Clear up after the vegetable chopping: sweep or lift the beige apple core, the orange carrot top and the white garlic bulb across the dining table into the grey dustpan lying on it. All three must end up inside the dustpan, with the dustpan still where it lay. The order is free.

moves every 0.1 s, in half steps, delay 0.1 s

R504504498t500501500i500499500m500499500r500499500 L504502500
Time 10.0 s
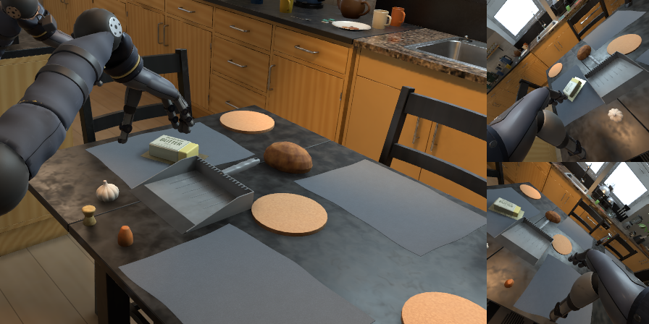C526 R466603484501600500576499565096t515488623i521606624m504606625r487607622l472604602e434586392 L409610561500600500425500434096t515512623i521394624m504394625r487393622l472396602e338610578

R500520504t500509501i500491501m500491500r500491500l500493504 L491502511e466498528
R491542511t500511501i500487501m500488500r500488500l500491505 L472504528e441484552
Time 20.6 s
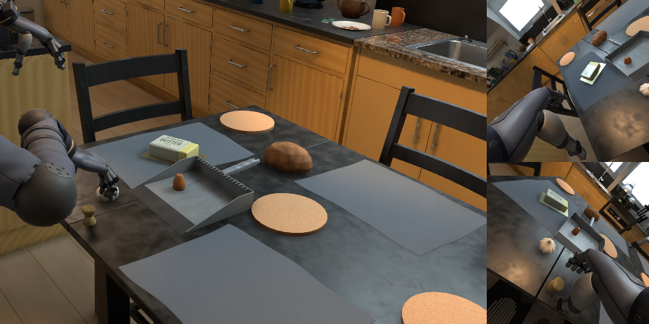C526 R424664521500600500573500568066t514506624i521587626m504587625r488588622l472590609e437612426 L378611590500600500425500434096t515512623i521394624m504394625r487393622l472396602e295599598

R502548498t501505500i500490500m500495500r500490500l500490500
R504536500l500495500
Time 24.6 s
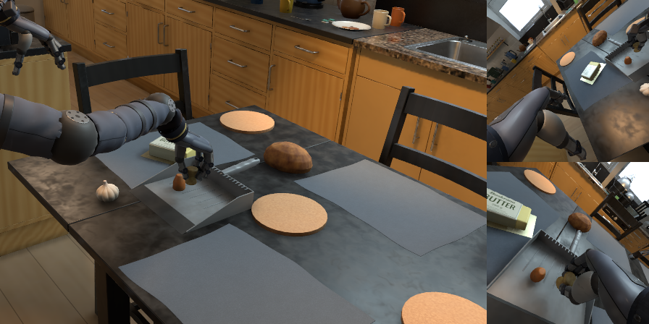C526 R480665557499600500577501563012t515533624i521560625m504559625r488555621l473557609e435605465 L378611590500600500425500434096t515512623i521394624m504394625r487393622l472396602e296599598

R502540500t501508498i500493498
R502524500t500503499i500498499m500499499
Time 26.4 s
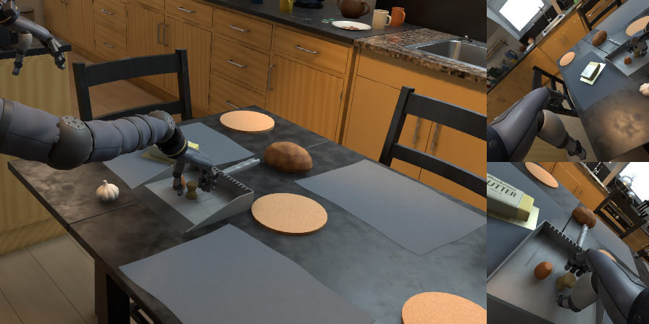C526 R480668557500600500577500563049t515515624i521579625m504579626r487579621l472581609e434606466 L378611590500600500425500434096t515512623i521394624m504394625r487393622l472396602e295599598

R488426497500506502500
R468424496500512502500t500496500i500504500m500504500r500504500l500504500
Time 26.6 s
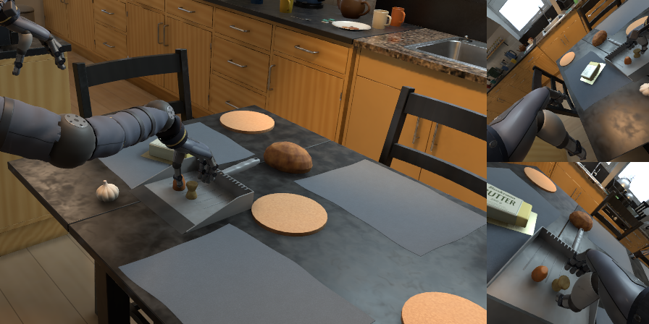C526 R477659556500600500579500561049t515515624i521579625m504579626r487579621l472581609e436604463 L378611590500600500424500434096t515512623i521394624m504394625r487393622l472396602e296599598

R442446492498518500500t500488500i500512500m500512500r500513500l500511499
R416478491498520500500t500480500i499516500m500520500r500517500l500516496
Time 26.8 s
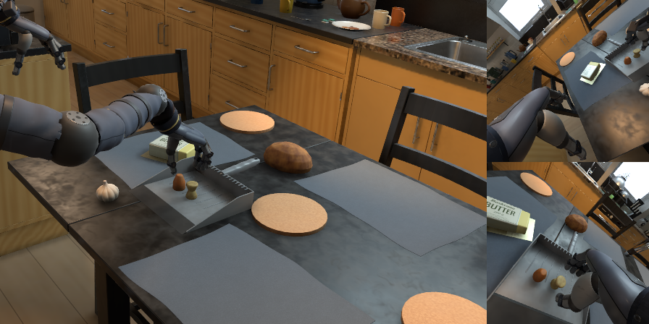C526 R472654556500600500583500557057t515511624i521583626m504583626r487583622l472586609e438602460 L378611590500600500424500434096t515512623i521394624m504394625r487393622l472396602e296599598

R402502490500522502500i499514500r500514500l500513496
R401514488500522502500i500510500r500510500l500507497
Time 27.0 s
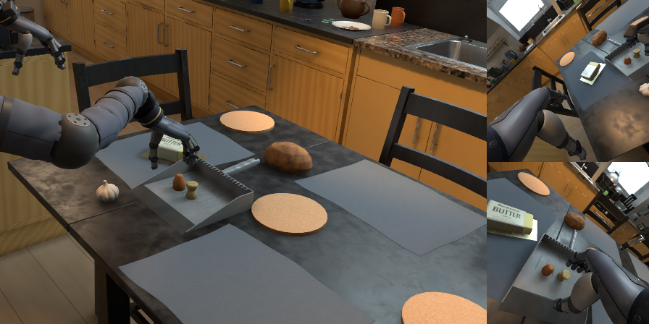C526 R461653555500600500587500550083t515497624i521594626m504597626r487595622l472595607e438604459 L378611590500600500424500434096t515512623i521394624m504394625r487393622l472396602e296599598

R399518488498522502500r500505500
R401518488498522502500e482512535
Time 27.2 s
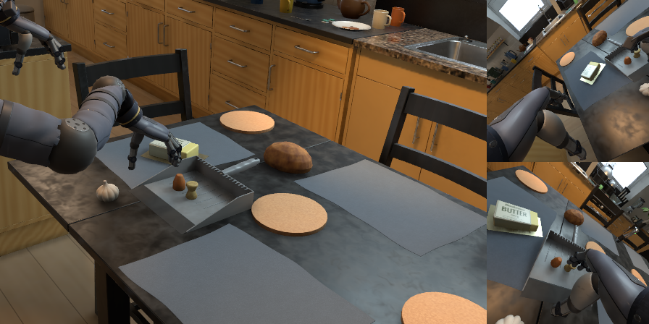C526 R450655553500600500591500542090t515494624i521599626m504599626r487599622l472599605e437606459 L378611590500600500424500434096t515512623i521394624m504394625r487393622l472396602e296599598

R408516490500520502500e486500539
R418516491500518502500e487490543
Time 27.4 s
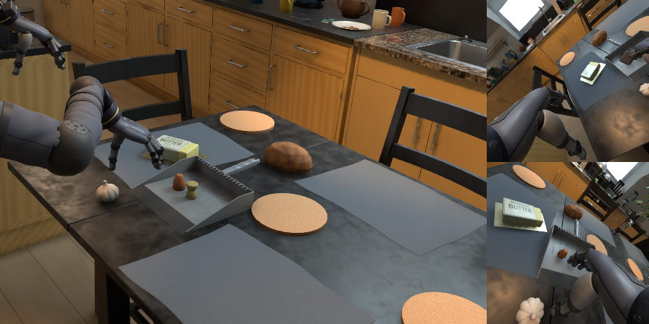C526 R440656552500600501594500535090t515494624i521599626m504599626r487600622l472599605e436606461 L378611590500600500425500434096t515512623i521394624m504394625r487393622l472396602e295599598

R436514492498514502500e489484545
R454510495498510502500e491480544
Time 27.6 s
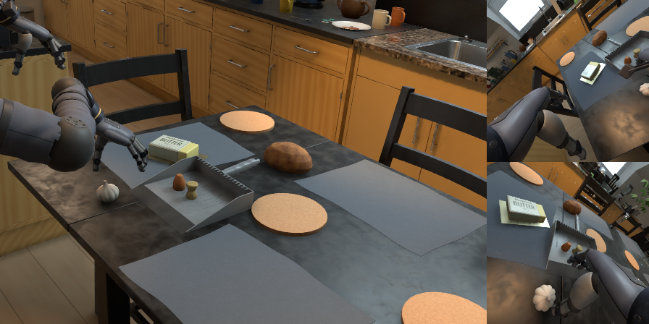C526 R432657551500600500596500530090t515494624i521599626m504599626r487600622l472599605e436605464 L378611590500600500425500434096t515512623i521394624m504394625r487393622l472396602e295599598

R476508497
hold
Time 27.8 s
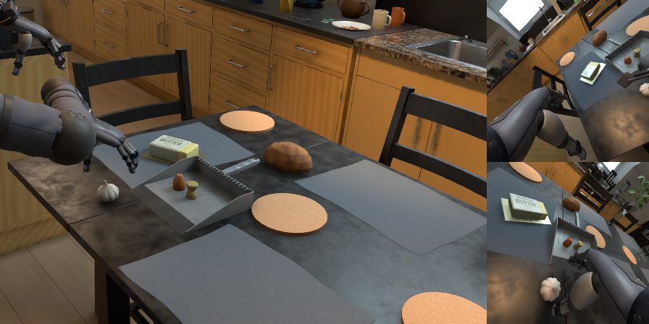C526 R429657551500600500596500527090t515494624i521599626m504599626r487600622l472599605e436603465 L378611590500600500425500434096t515512623i521394624m504394625r487393622l472396602e296599598

hold
R502504500500500500500
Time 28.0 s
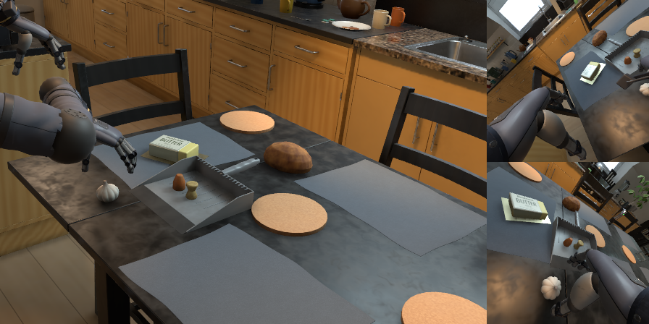C526 R429657551499600500596501527090t515494624i521599626m504599626r487600622l472599605e436603466 L378611590500600500425500434096t515512623i521394624m504394625r487393622l472396602e296599598

hold
R500510500
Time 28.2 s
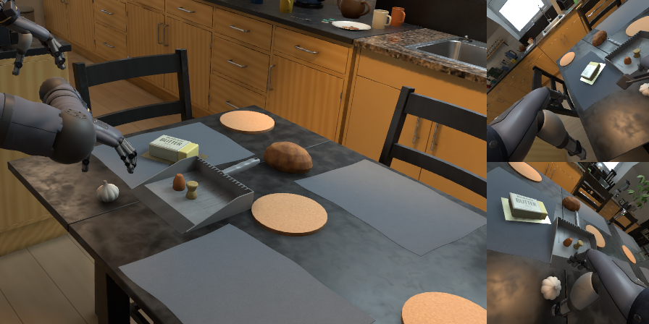C526 R429657551500600500596500527090t515494624i521599626m504599626r487600622l472599605e436603466 L378611590500600500424500434096t515512623i521394624m504394625r487393622l472396602e296599598

R500532500e490496525
R500556500e488498527
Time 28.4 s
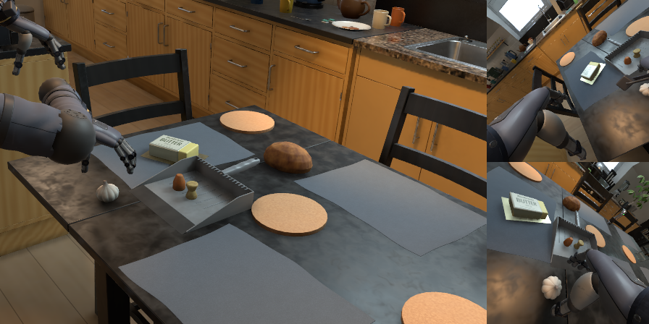C526 R428660551500600500596500527090t515494624i521599626m504600626r487600622l472599605e435603466 L378611590500600500424500434096t515512623i521394624m504394625r487393622l472396602e296599598

R500566500
R500566498500502500500t500505500i500497500m500496500r500496500l500497502
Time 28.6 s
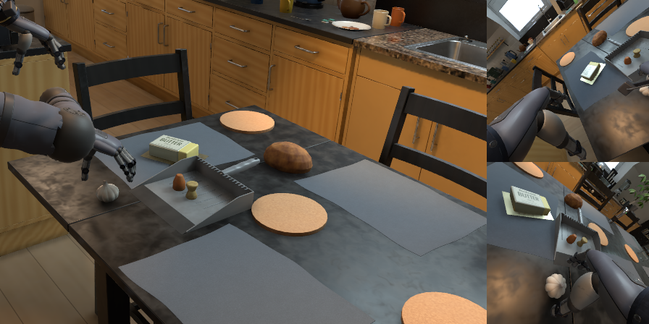C526 R428667551500600500596500527090t515494624i521599626m504600626r487600622l472599605e434605467 L378611590500600500424500434096t515512623i521394624m504394625r487393622l472396602e296599598

R502554498t500506500i500490500m500490500r500490500l500496502
R504538500r500495500
